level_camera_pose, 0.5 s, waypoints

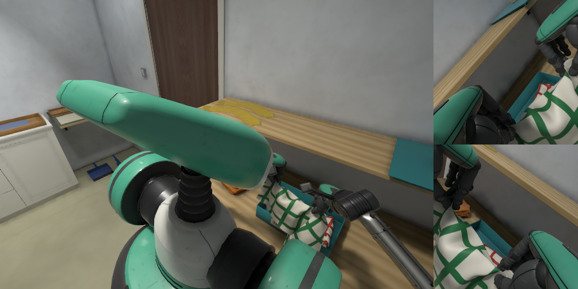R 316 509 447, -9 97 22, 41 -16 90, 0, tips 17 34 123, 21 50 125, 3 45 124, -13 48 122, -28 50 110. L 207 478 552, 14 98 12, -89 18 -42, 0, tips 17 -39 123, 22 -52 126, 4 -48 126, -13 -47 122, -28 -49 110. Base. Camera 786, -1 51 86, 100 1 0
R579627362491597522541484590000t500500500i500500500m500500500r500500500l500500500 L552619388514598512411518458000t500500500i500500500m500500500r500500500l500500500 B500500500

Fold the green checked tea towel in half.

R573612366472589535546481587000t501526489i498481491m502494496 L549592389518596521413525458000t501475488i497522490m501509494
